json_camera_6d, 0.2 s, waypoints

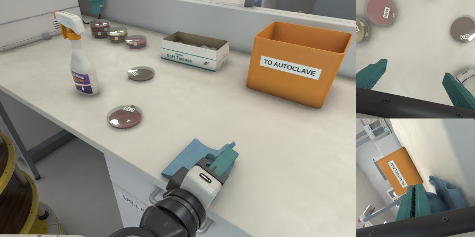R 95 74 462, 57 -38 73, -28 74 61, 4. L -264 -374 801, 0 79 61, 17 60 -78, 110. Camera 1286, -1 -79 -61
{"right": {"position": [0.095, 0.074, 0.462], "rotation": [0.770, 0.555, -0.315, -0.284, 0.740, 0.610], "gripper": 0.004}, "left": {"position": [-0.264, -0.374, 0.801], "rotation": [0.986, -0.104, 0.130, 0.166, 0.599, -0.783], "gripper": 0.110}}

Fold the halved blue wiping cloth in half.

{"right": {"position": [0.098, 0.075, 0.461], "rotation": [0.807, 0.441, -0.394, -0.168, 0.810, 0.562], "gripper": 0.000}, "left": {"position": [-0.264, -0.374, 0.801], "rotation": [0.986, -0.105, 0.129, 0.166, 0.599, -0.784], "gripper": 0.110}}
